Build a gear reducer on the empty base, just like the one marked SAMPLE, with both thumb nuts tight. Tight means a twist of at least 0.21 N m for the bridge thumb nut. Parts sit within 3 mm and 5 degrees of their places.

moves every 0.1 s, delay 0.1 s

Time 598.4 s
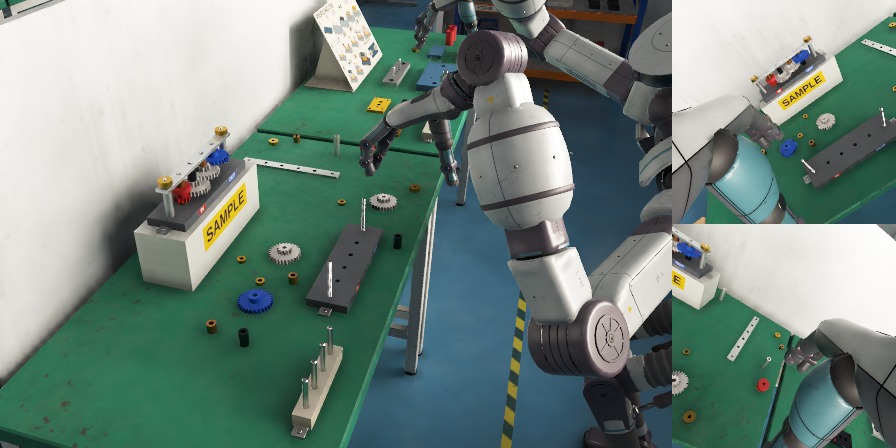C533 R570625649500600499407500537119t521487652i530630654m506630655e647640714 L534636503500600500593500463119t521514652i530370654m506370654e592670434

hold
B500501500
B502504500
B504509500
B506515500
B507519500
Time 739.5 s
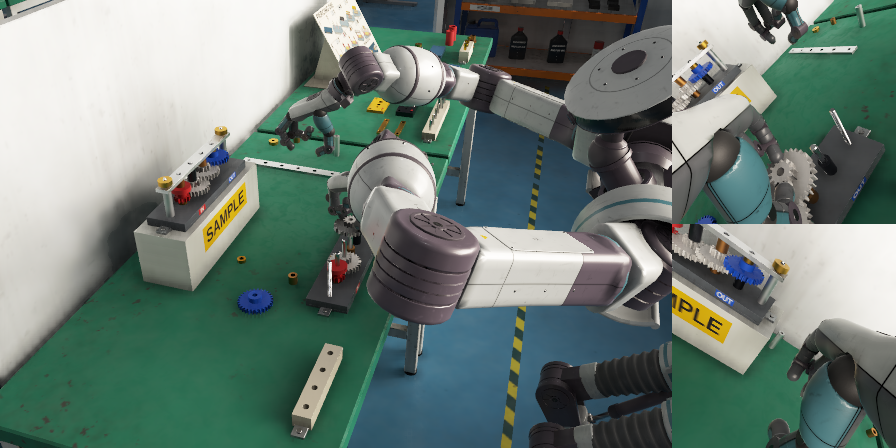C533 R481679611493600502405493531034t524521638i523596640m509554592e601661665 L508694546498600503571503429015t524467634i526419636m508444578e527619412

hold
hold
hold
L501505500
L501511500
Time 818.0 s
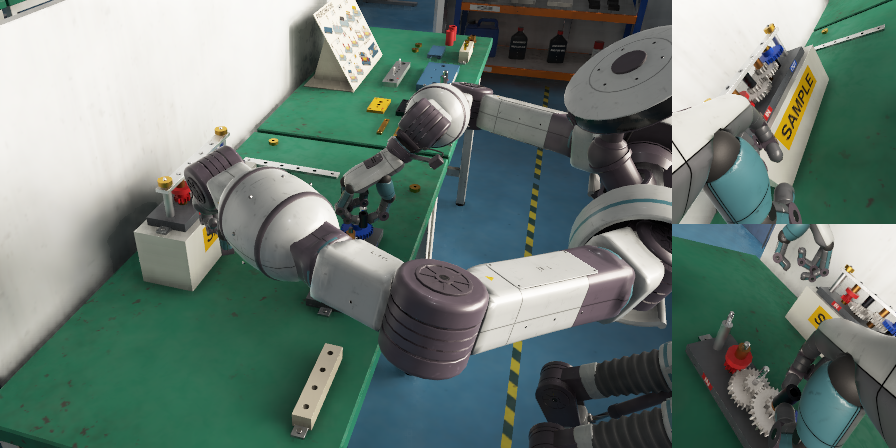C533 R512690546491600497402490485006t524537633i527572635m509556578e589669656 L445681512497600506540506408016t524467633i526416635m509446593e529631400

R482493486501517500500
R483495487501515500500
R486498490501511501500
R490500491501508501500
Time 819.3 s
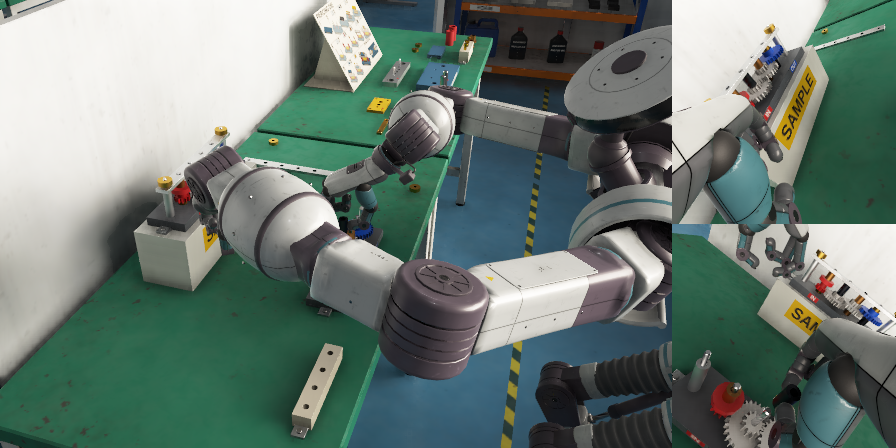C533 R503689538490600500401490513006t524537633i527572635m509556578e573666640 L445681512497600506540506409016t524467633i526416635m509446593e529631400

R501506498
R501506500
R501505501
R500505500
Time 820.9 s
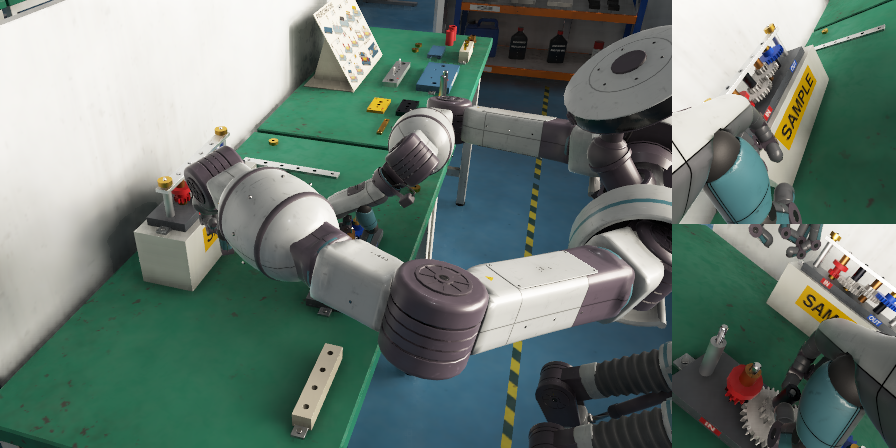C533 R503702537490600500401490513007t525537633i527572635m509556578e574673641 L444681512497600506540506409016t524467633i526416635m509446593e529631400

R500505500e500499500
R500504500
hold
hold
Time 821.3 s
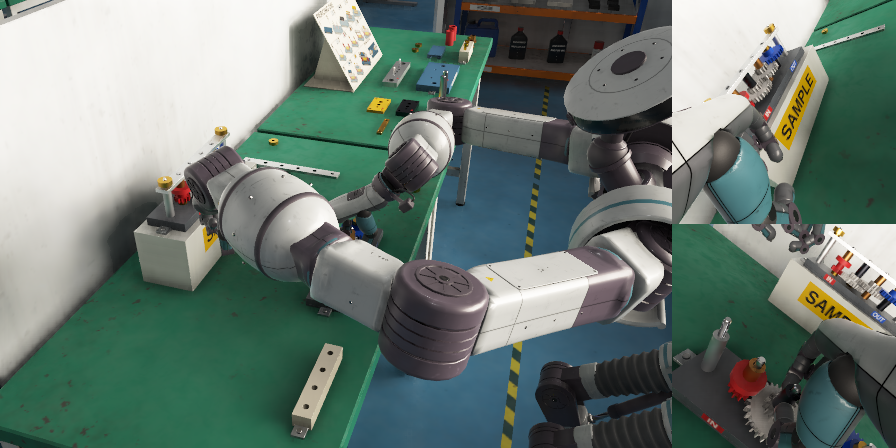C533 R503704537490600499401490513007t525537633i527572635m509556578e574673641 L444681512497600506540506409016t524467633i526416635m509446593e529631400

R500500500
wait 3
R500501500t500503499i500497499
Rt500500501i500499500
Rt500499500i500501500
R500499500
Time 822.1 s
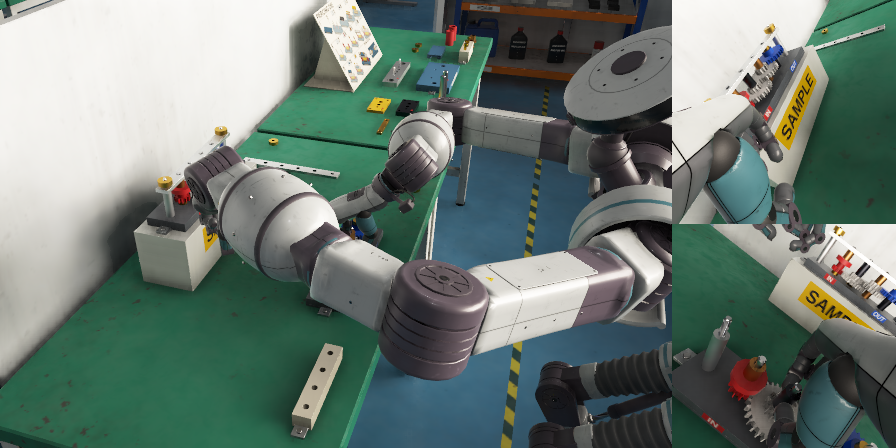C533 R503704537490600499401490513007t525537633i527572636m509556578e574674641 L445681512497600506540506409016t524467633i526416635m509446593e529631400

R500494500t500499499i500501499
R500487501500501500500t500498500i500501500
R499476504500502500500t500495500i499505500m500500501
R498468510500504500500t500492501i499511500m500499506
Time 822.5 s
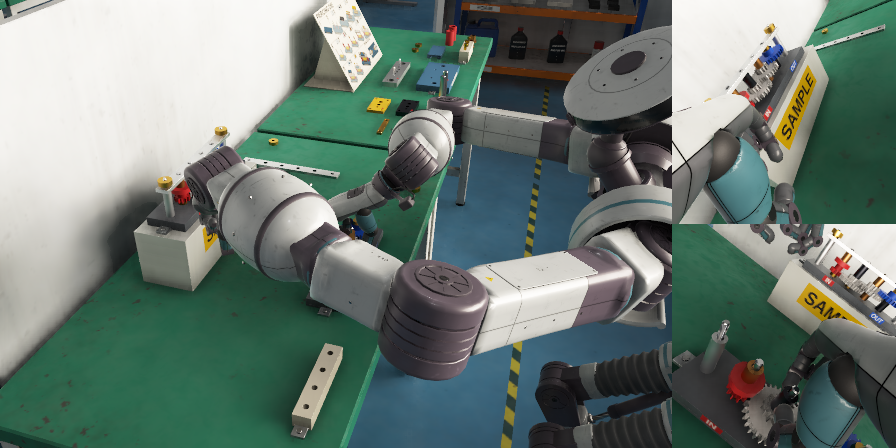C533 R503701537490600500401490514010t525535633i527574636m509556578e573671641 L444681512497600506540506409016t524467633i526416635m509446593e529631400

R493471525500509500500t500491500i499513499m500499507e505481508
R488480541500514499500t499495500m500500507e511484514
R485491551500518499500t499500500i499504500m499500507e514491516
R485499553500519499500m499499506e514498515
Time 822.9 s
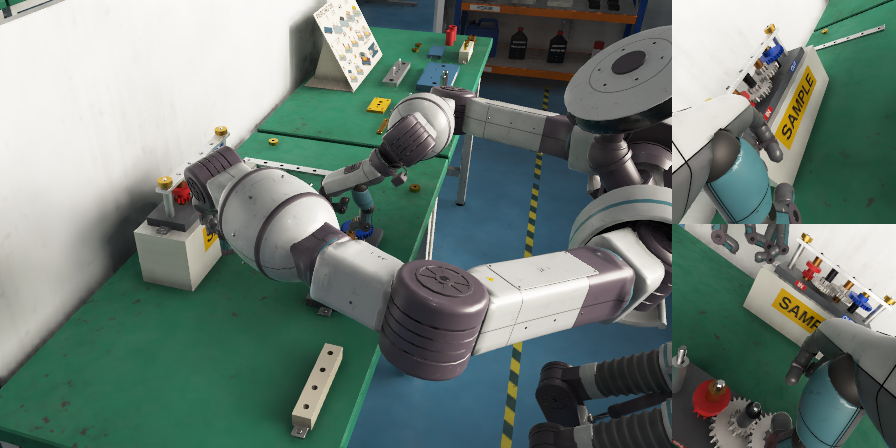C533 R500691546490600500404491525025t525526633i526587635m509555585e575666644 L445681512497600506540506409016t524467633i526416635m509446593e529631400

R486504550500519499500t500503500m500499505e513501514
R486506547500519500500m500499503e510501510
R486507544501519500500
R487508543501520500500m500500501e506500506
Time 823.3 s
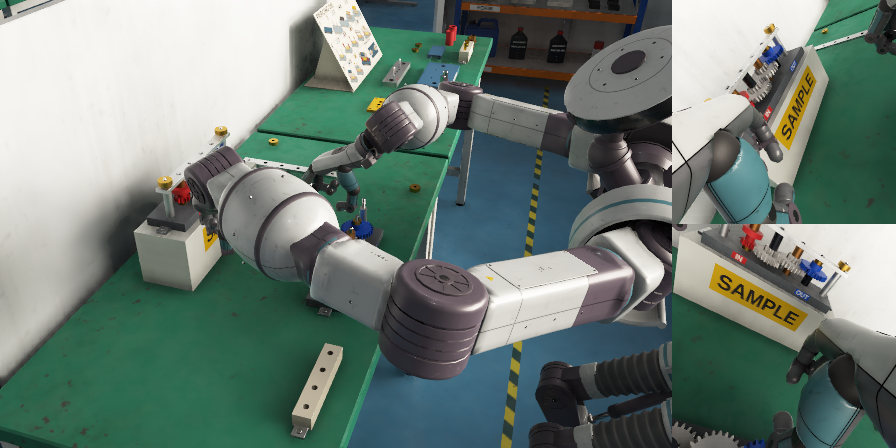C533 R495691567492600501413492549022t524528633i525588635m509554592e581666649 L445681512497600506540506409016t524467633i526416635m509446593e529631400

R488509542501520499500e505488505
R488509541500519499500e506475506
R488507540500519500500e506473506
R489507540500519500500e504477504
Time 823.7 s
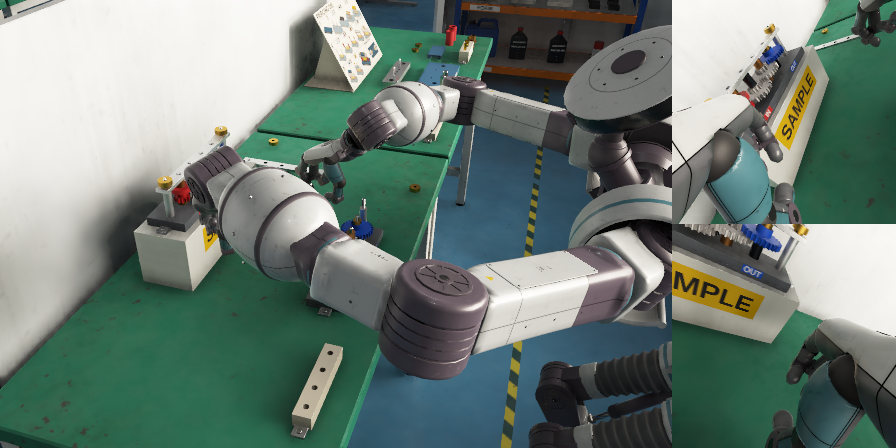C533 R490695584494600503430493571021t524529633i525588635m509554593e583662652 L444681512497600506540506409016t524467633i526416635m509446593e529631400

R489508540501519500500e502479501
R488507540501519500500e501480500
R488507540500519500500e500482499
R489508540500519499500e498483497
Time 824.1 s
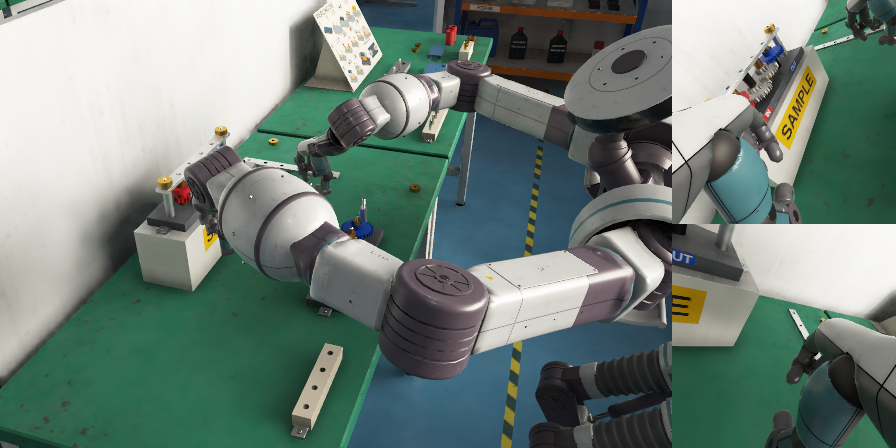C533 R485698602495600505454493588021t524529633i525588635m509554593e585652653 L444681512497600506540506409016t524467633i526416635m509446593e529631400

R488507541500520499500e498482496
R488507540500520500500e495481493
R488509541500519500500e496485494
R488508542501519500500e494492493
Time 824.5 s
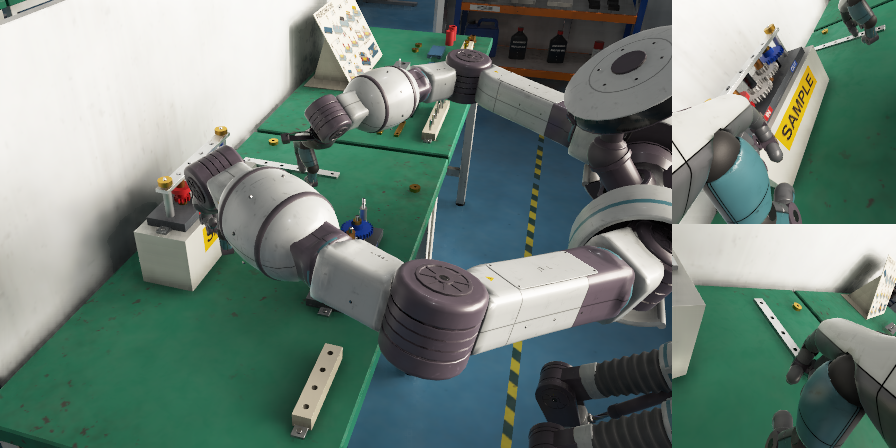C533 R481701617497600505477495597021t524529633i525588635m509554593e584646652 L445681512497600506540506409016t524467633i526416635m509446593e529631400

R487508545501519499500
R486509546500519499500
R485510548500519500500
R485511548501518500500
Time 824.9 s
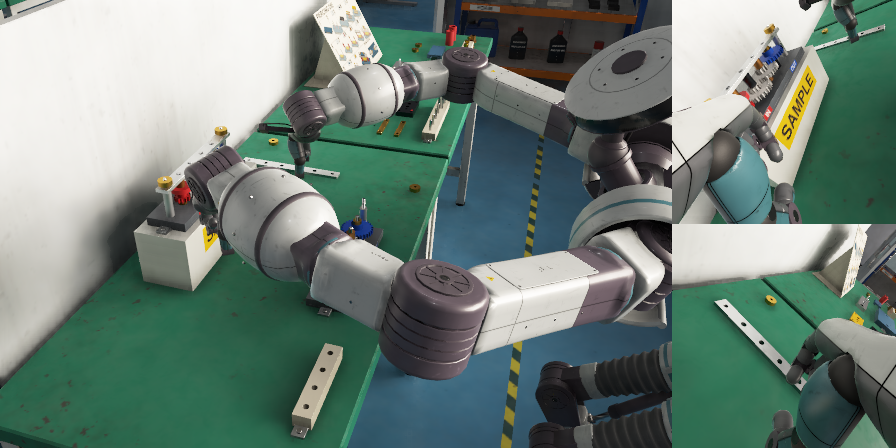C533 R476704635500600505503495600021t524529633i525588635m509554593e581646649 L445681512497600506540506409016t524467633i526416635m509446593e529631400

R487512545501516500500e486508487
R489511539501513500500e489506488
R492511529501509501500
R494511520501506501500
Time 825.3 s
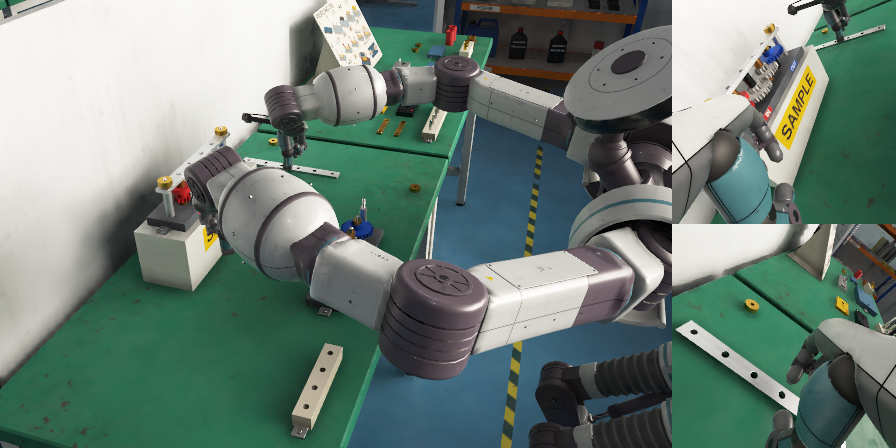C533 R470709654502600504528495596021t524529633i525588635m509554593e575650643 L444681512497600506540506409016t524467633i526416635m509446593e529631400

R496509511501504500500
R497506506
R499504502
hold
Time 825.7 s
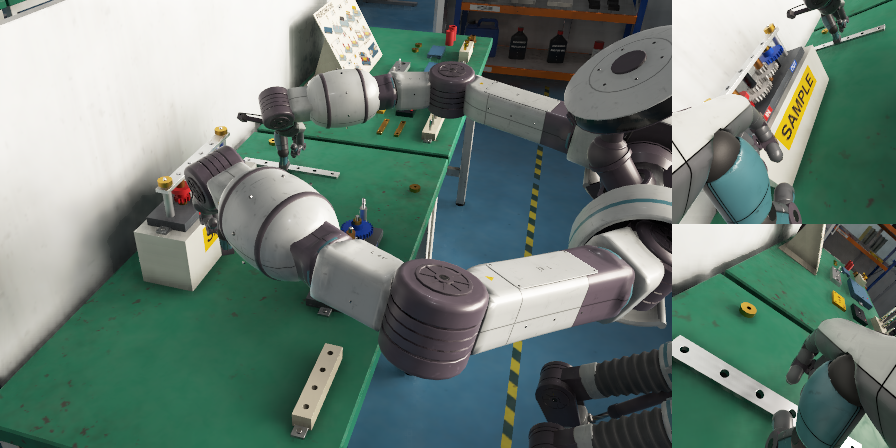C533 R469712659502600504532495594021t524529633i525588635m509554593e573652641 L444681512497600506540506409016t524467633i526416635m509446593e529631400

hold
hold
R499504500500500501500
R499509500
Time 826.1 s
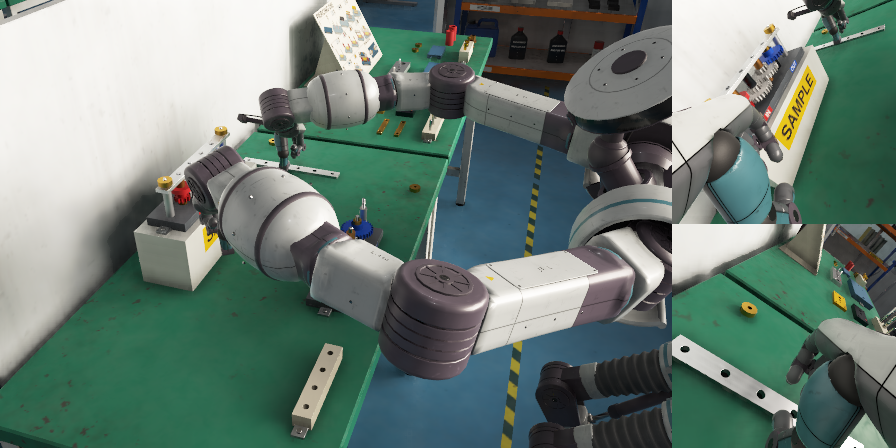C533 R469713659502600505532495595021t524529633i525588635m509554593e573653641 L445681512497600506540506408016t524467633i526416635m509446593e529631400

R499512500
R500512500
R500508500
R500505500
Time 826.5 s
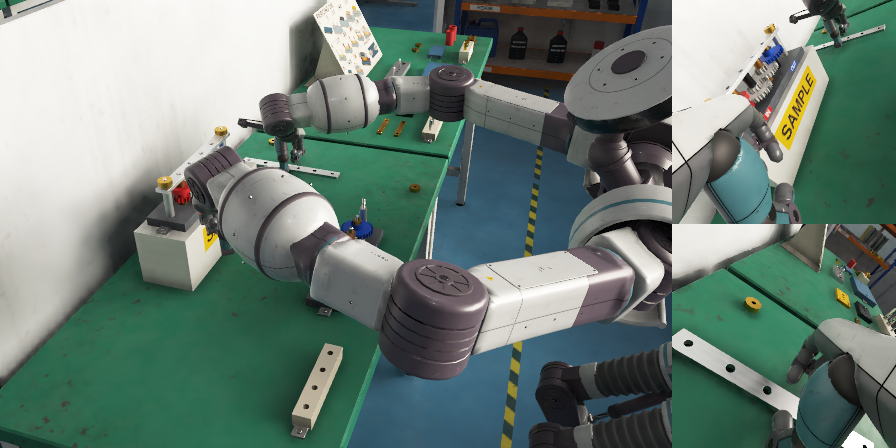C533 R469717659501600505532495595021t524529633i525588635m509554593e573655641 L445681512497600506540506409016t524467633i526416635m509446593e529631400

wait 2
Rt500499500
R500501500
hold
R500501500t500503500i500496500
R500502500t500504500i501495500
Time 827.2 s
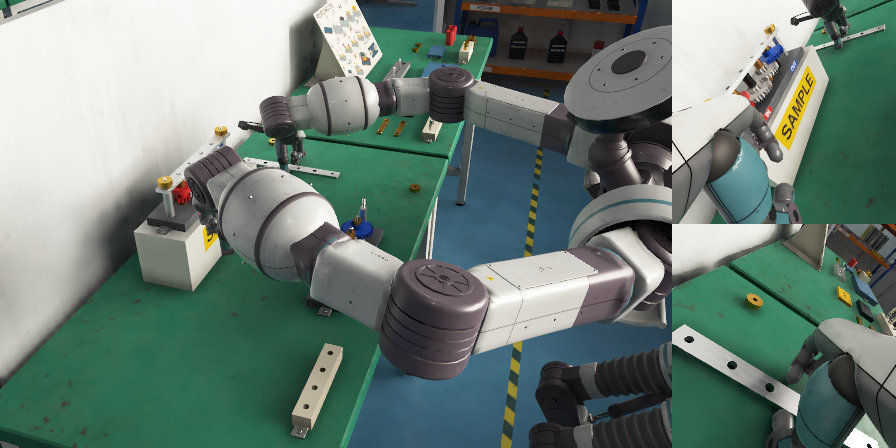C533 R469718659501600505532495595021t524529633i525588635m509554593e573656641 L445681512497600506540506409016t524467633i526416635m509446593e529631400

Ri501495500
R500502500t500503501i501495500
Ri500495500
Rt500502500i500495500
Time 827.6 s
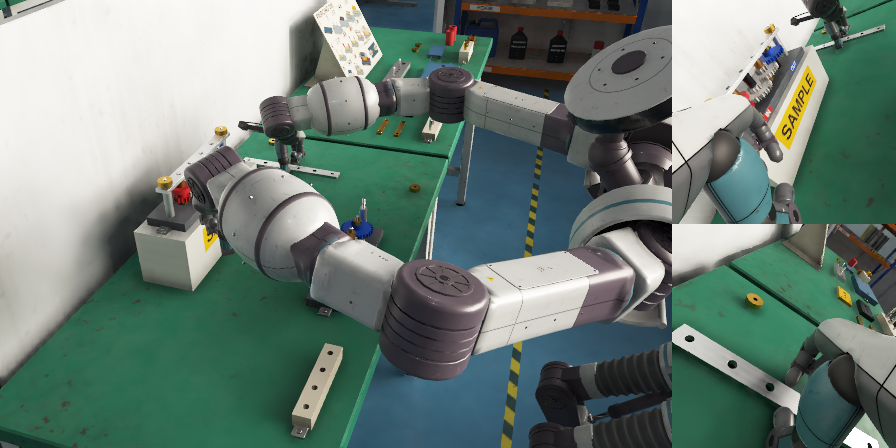C533 R469718659501600505532495595015t524533633i526582635m509554593e573656641 L445681512497600506540506409016t524467633i526416635m509446593e529631400

Rt500503500i500500499
Rt500501499i500497498
Rt501508497i502491496m500500497
Rt502514495i503485494m500499496
Rt502516494i503484493
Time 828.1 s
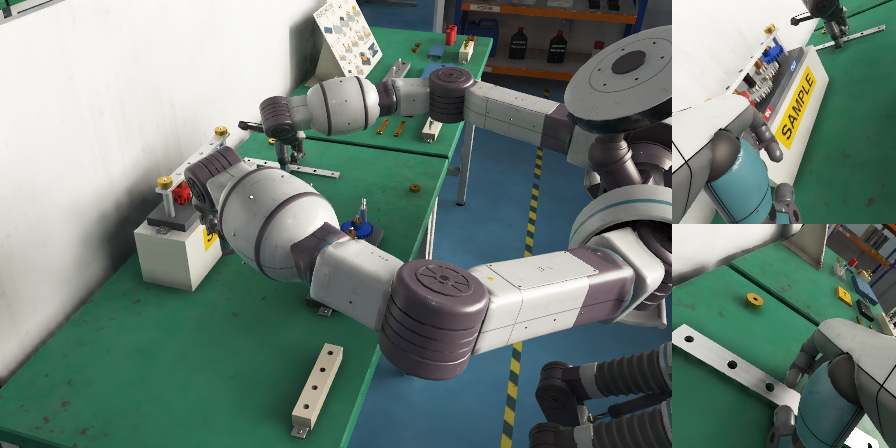C533 R469718659501600505532495595011t524535632i526578634m509554592e573656641 L445681512497600506540506409016t524467633i526416635m509446593e529631400

Rt502517493i503483492m500500496
Rm500500496
Rt502517493m500500496
R500501501m500500496
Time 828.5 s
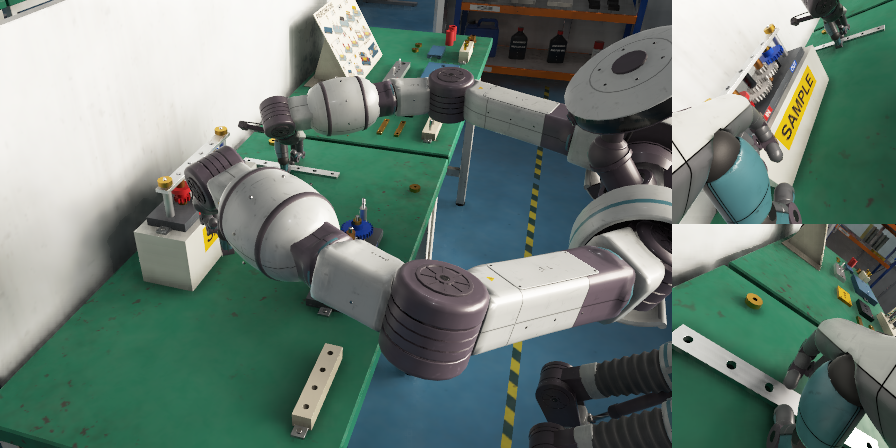C533 R469718659501600505532495595010t525535633i527578635m509554587e573656641 L445681512497600506540506409016t524467633i526416635m509446593e529631400

R500499501
R500496501m500500496
R500493500
R500489500t502518492m500501497
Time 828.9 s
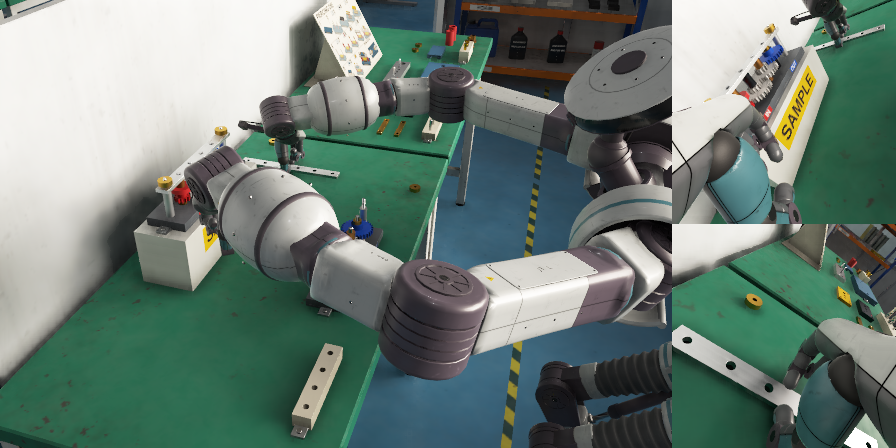C533 R469718659501600505532495595010t525535633i527578635m509554582e573656642 L444681512497600506540506409016t524467633i526416635m509446593e529631400

R500486500e499490499
R500484500
R500484499m500501499
R500488500
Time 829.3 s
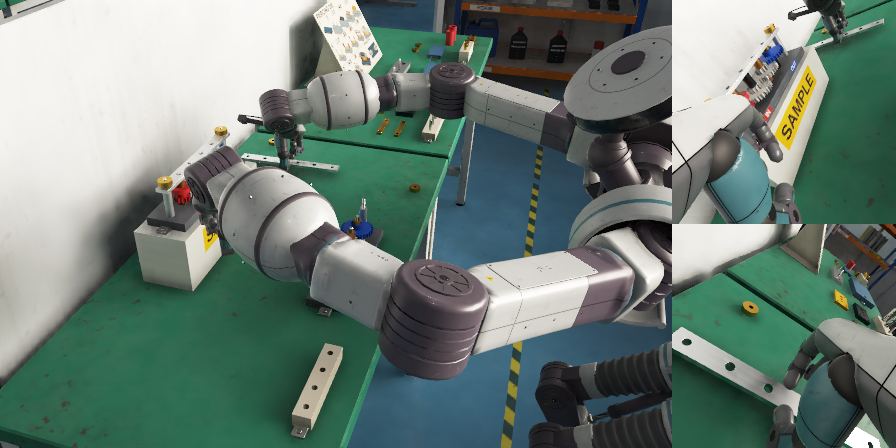C533 R469712659501600505532495595011t525535634i527578635m509555580e573652642 L445681512497600506540506409016t524467633i526416635m509446593e529631400

hold
hold
hold
R500499500
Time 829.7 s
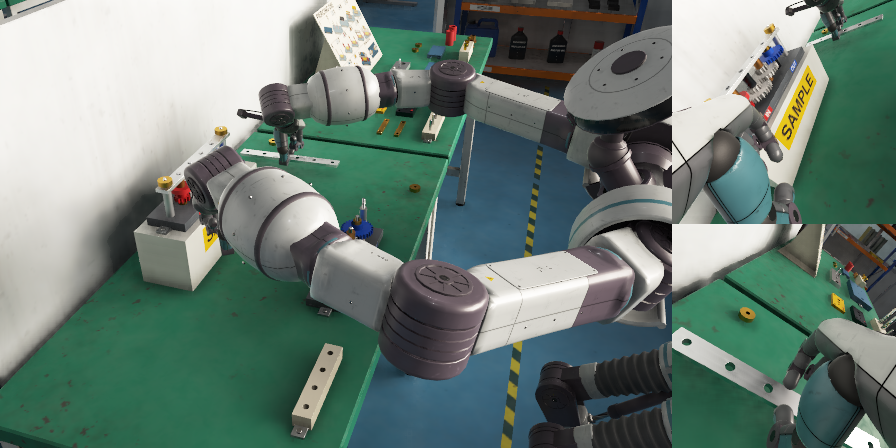C533 R469710659501600505532495595011t525535634i527578635m509556579e573651641 L444681512497600506540506409016t524467633i526416635m509446593e529631400

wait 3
R500499500
hold
hold
R500489500
R500478500500499500500
R500464500500498500500
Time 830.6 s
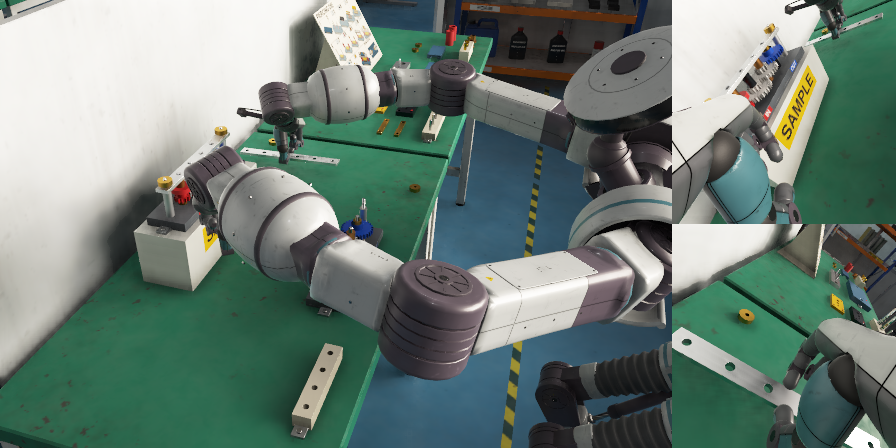C533 R468707659501600505532495595011t525535634i527578635m509556579e573651641 L444681512498600506540506409016t524467633i526416635m509446593e529631400

R501459499500497500500e503477500
R502453496500496500500e503473500
R503452491500495500500e506473501
R507456480500492500500e511471504 Le500500500
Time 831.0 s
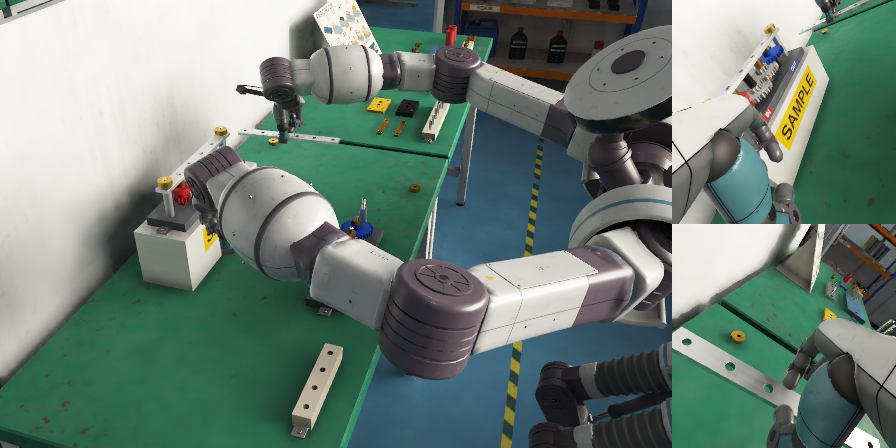C533 R469691658501600505528495596011t525535634i527578635m509556579e575642642 L445681512498600506540506408016t524467633i526416635m509446593e529631400

R510462469500488500500e515460505
R514474459499485499500e519460506
R516481454499484500500e518470508
R517488452498483500500
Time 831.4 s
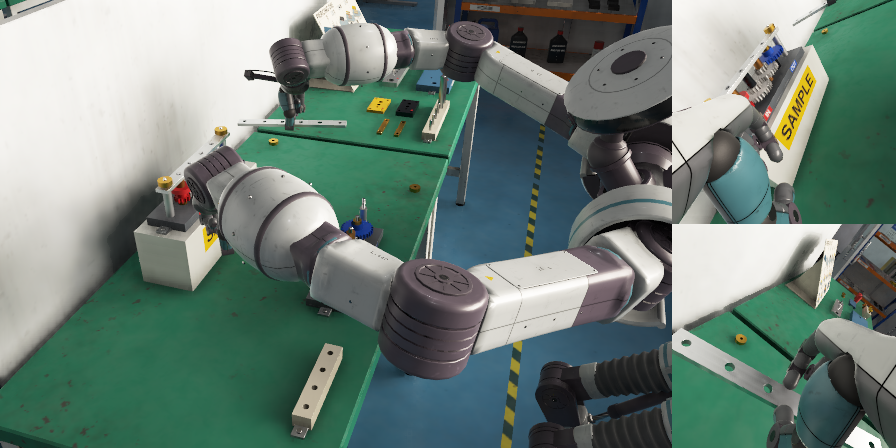C533 R473677645500600505511495599011t525535634i527577635m509556579e580628644 L445681512498600506540506408016t524467633i526416635m509446593e529631400

R516492451498481499500
R516495451498480499500
R516497450498480499500e512494508
R516499450498480500500e511494507
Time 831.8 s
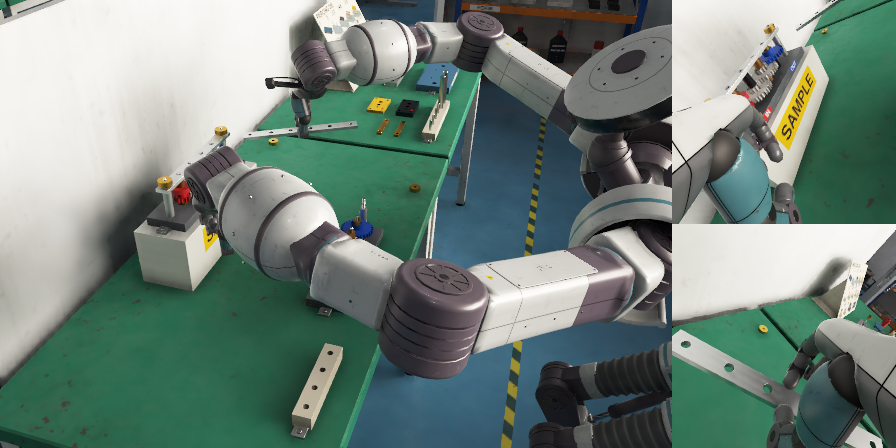C533 R479674626499600504485495599011t525535634i527577635m509556579e587624648 L444681512498600506540506408016t524467633i526416635m509446593e529631400

R516499450498480500500e507495504
R516499451499479500500e506497504
R516499450498479499500e504497502
R516500450498479499500e502498501
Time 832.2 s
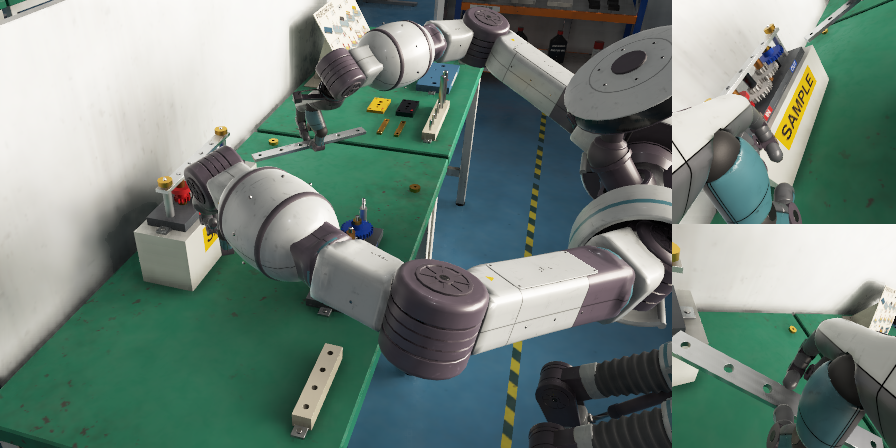C533 R486673606498600504458496590011t525535634i527577635m509556579e590621650 L445681512498600506540506409016t524467633i526416635m509446593e529631400

R516500450498479499500e501498500
R516499450498479500500e500498499
R516499450498480500500e496506499
R516500450498480500500
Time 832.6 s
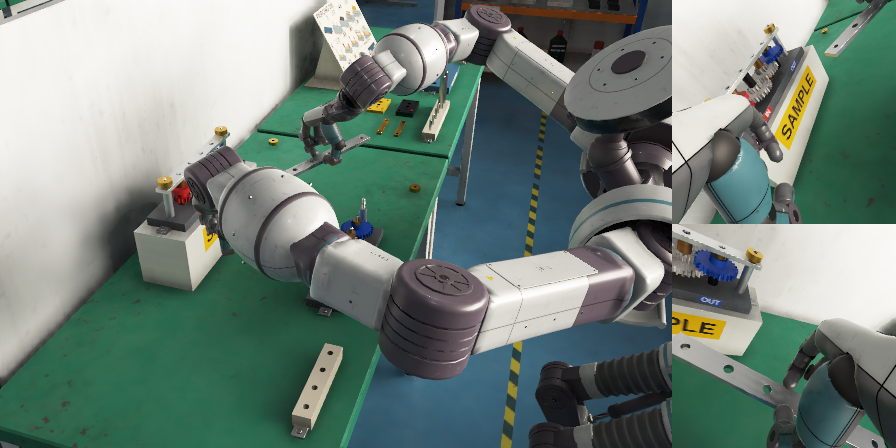C533 R493673583497600501431497573011t525535634i527577635m509556579e590620650 L445681512498600506540506408016t524467633i526416635m509446593e529631400

R516501450498480500500
R516502450499481500500
R516503450499482500500
R516507450498483499500e488503490
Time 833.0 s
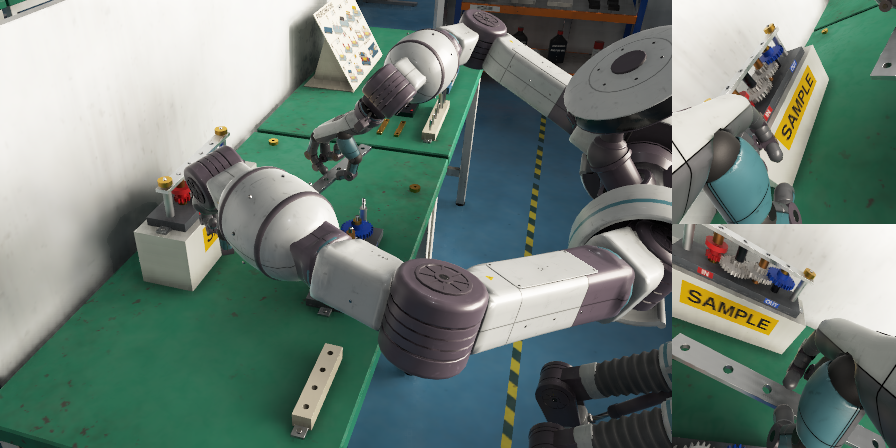C533 R499674566497600500416497555011t525535634i527577635m509556579e588622648 L445681512498600506540506408016t524467633i526416635m509446593e529631400

R515511452498484499500e488501489
R513515459498487499500
R510517468499490500500
R506518479499493500500
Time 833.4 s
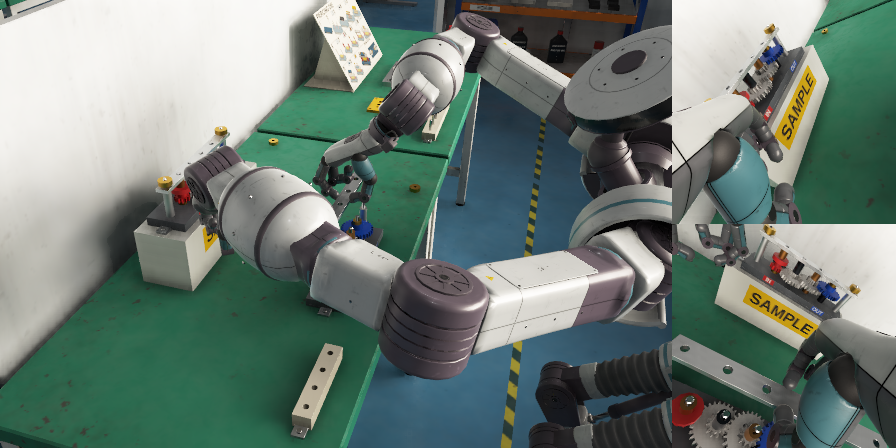C533 R505679546498600499406498535011t525535634i527577635m509556579e581624643 L445681512497600506540506409016t524467633i526416635m509446593e529631400

R504517488499495500500
R502513494
R501509498t503518491i502484493
R500504499
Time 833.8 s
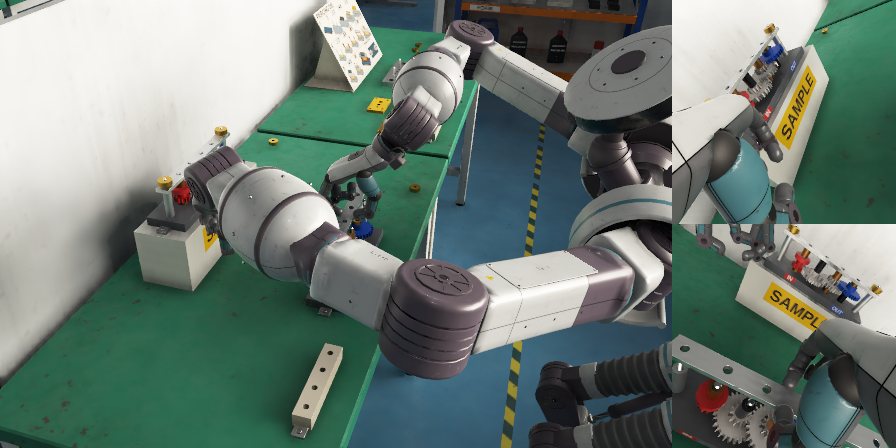C533 R506685543498600498405499531011t525535634i527577635m509556579e580627642 L444681512497600506540506408016t524467633i526416635m509446593e529631400

hold
hold
hold
R500502500497498502500
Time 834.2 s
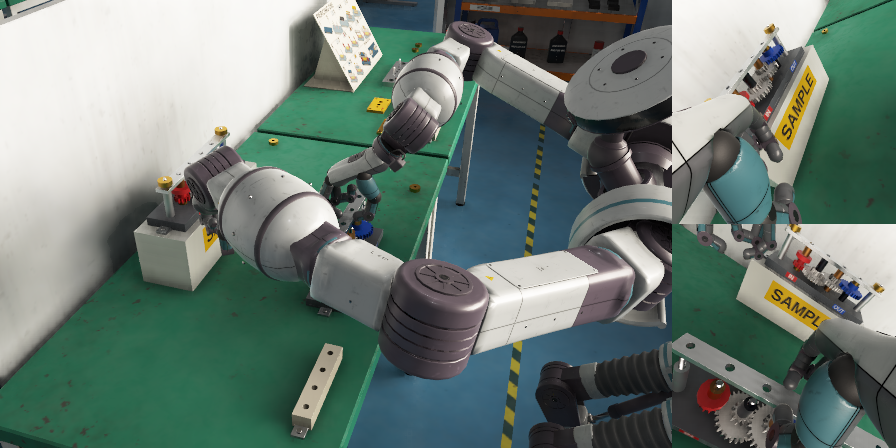C533 R506685543498600498405499531011t526535634i526578636m509556579e579628642 L445681512497600506540506409016t524467633i526416635m509446593e529631400

R501505500494496503500
R501507501493496504500e511513516
R501506501493496504500
R500505500
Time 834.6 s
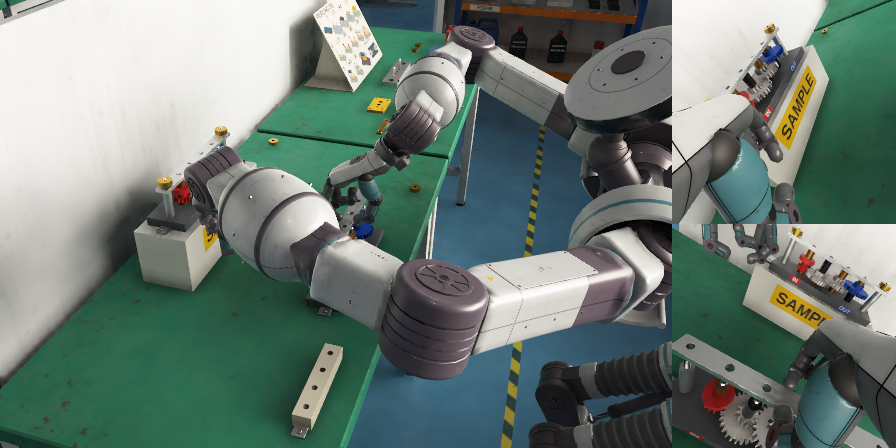C533 R506687543494599491404497527011t526535634i526578636m509556579e582631646 L445681512497600506540506409016t524467633i526416635m509446593e529631400

R500504500498499501500
R500502500
R500502500
hold
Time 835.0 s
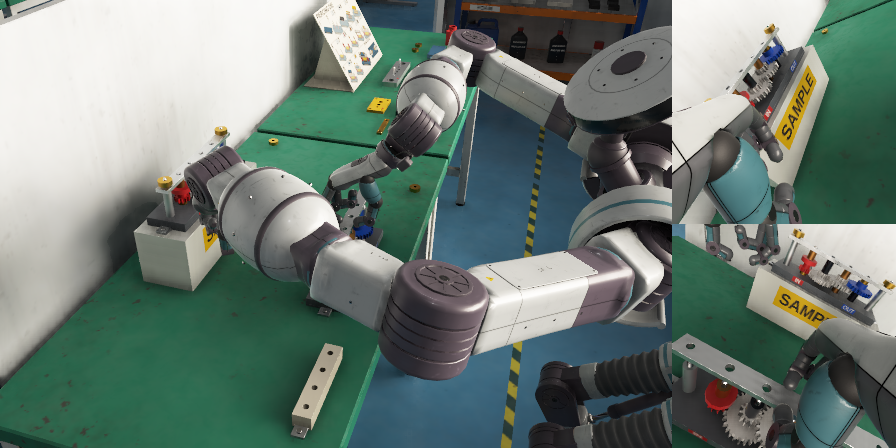C533 R506689542493599488403496525011t526535634i526577636m509556579e584634649 L444681512497600506540506409016t524467633i526416635m509446593e529631400

R500500500
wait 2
R500501500499500500500
R500502500
R500503500499500500500
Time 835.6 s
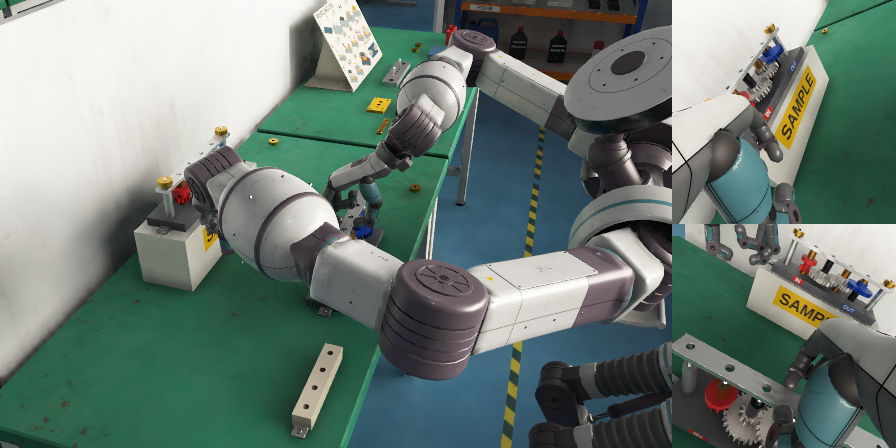C533 R506689542493599487403496526011t526535634i526577636m509556579e584635649 L445681512497600506540506409016t524467633i526416635m509446593e529631400

R500503500
R501503500
R501503500
R500503500
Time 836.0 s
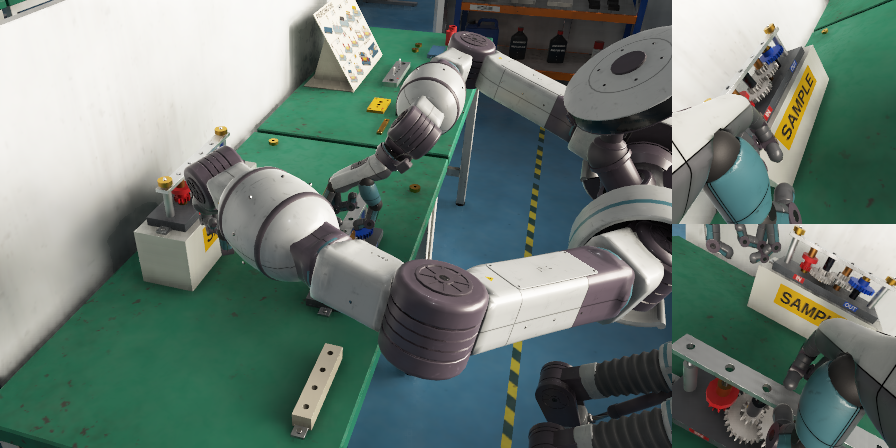C533 R506691542492599486403496526011t526535634i526578636m509556579e584636649 L445681512497600506540506409016t524467633i526416635m509446593e529631400

hold
R500501500t500518491i503483491
hold
hold
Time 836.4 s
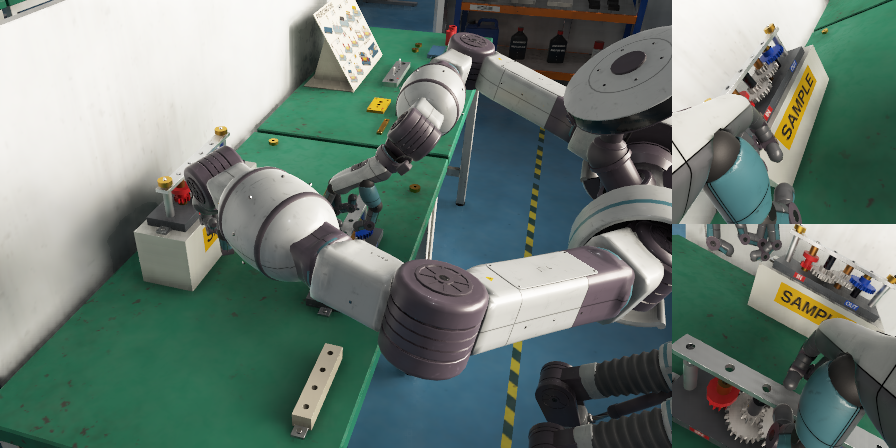C533 R506692542493599486403496526011t525535634i526578636m509556579e583636649 L444681512497600506540506409016t524467633i526416635m509446593e529631400

hold
R500501501
R500503501
R500504501
R500504500
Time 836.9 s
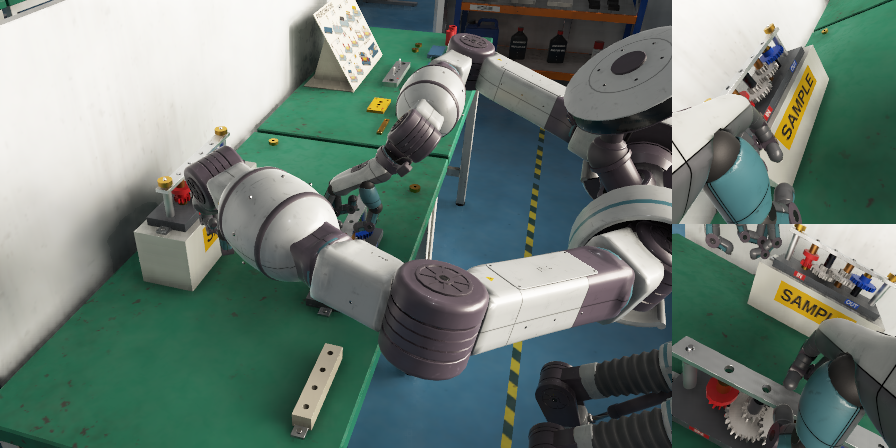C533 R506693543492599487403496526011t525535634i526578636m509556579e583637649 L445681512497600506540506409016t524467633i526416635m509446593e529631400

R500503500
R500503500
R500503500
R500503500
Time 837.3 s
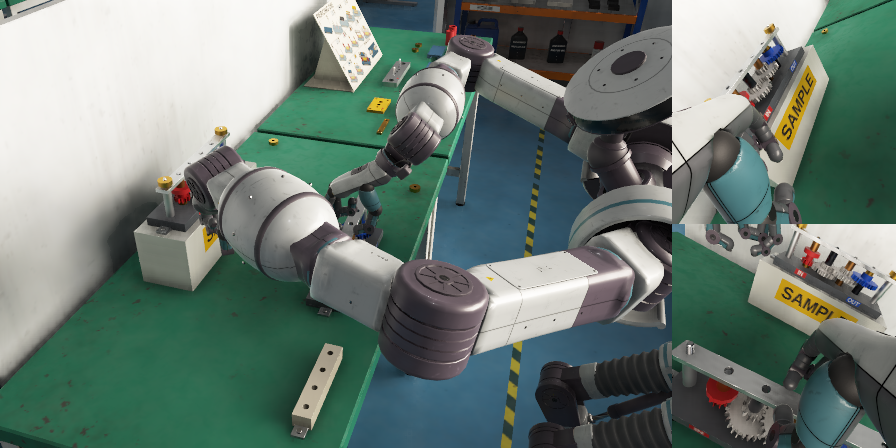C533 R506694543492599487403496526011t525535634i526578636m509556579e583638649 L445681512497600506540506409016t524467633i526416635m509446593e529631400

hold
hold
hold
R500498500498500501500e503498502
R500497500496501502500
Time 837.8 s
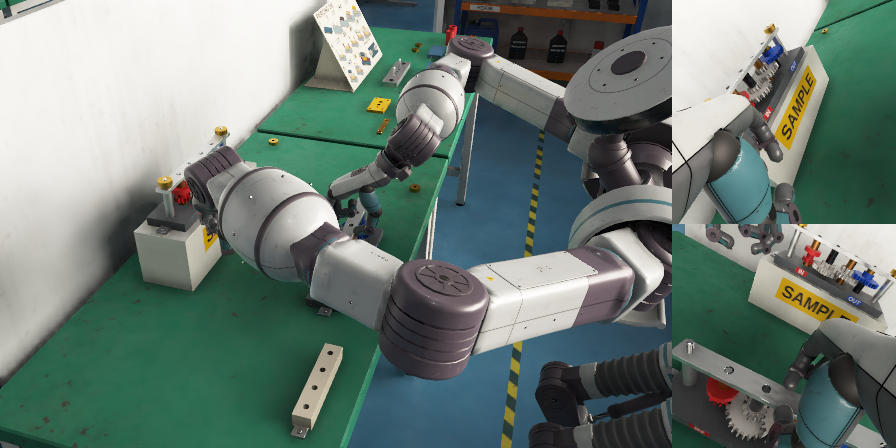C533 R506695543492599486403496526011t525535634i526578636m509556579e583638649 L445681512497600506540506409016t524467633i526416635m509446593e529631400

hold
R500500500498500500500
R499501500
R499502500
